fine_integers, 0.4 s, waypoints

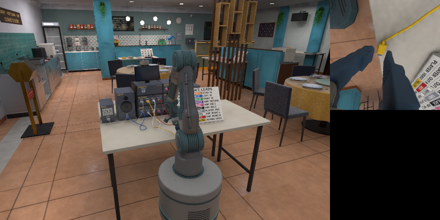R 417 -55 851, 18 -30 -94, 95 -20 24, 25. Base. Camera -838 301 1511, 92 -18 -36, -20 -98 -1
41685,-5469,85079,21919,17253,-676,2514,0,0,0

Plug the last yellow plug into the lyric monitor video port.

42571,-5742,81969,21928,17378,-521,2513,-17,-3,0
